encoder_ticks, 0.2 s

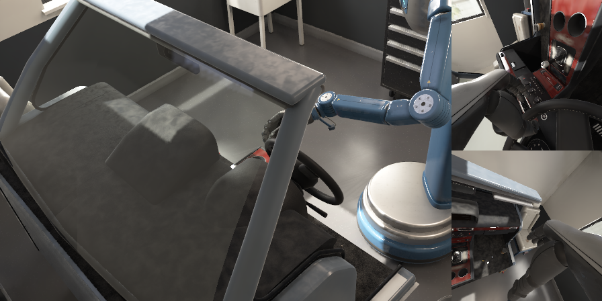R joints 108 14 -69 71 -113 98 -128, 841 6 1772, 0 0 -100, 100 0 0, 136, tips 21 -15 175, 30 148 177, 6 149 178, -18 150 173, -40 147 146. L joints 20 55 -54 104 -27 -54 13, 736 468 1117, 55 76 -35, -78 62 12, 68, tips 21 -22 177, 30 -111 178, 6 -111 177, -18 -112 173, -39 -114 155. Torso joints 756. Camera 672 2044 2513, 13 -74 -66, -99 -6 -13
3277,2210,1260,2860,764,3166,592,136,21,-15,175,30,148,177,6,149,178,-18,150,173,-40,147,146,2274,2674,1430,3235,1741,1429,2193,68,21,-22,177,30,-111,178,6,-111,177,-18,-112,173,-39,-114,155,756

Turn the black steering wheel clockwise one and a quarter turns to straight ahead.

3277,2209,1260,2859,764,3166,592,136,21,-15,175,30,148,177,6,149,178,-18,150,173,-40,147,146,2264,2673,1444,3237,1712,1428,2227,68,21,-22,177,30,-111,178,6,-111,177,-18,-111,173,-39,-114,155,755
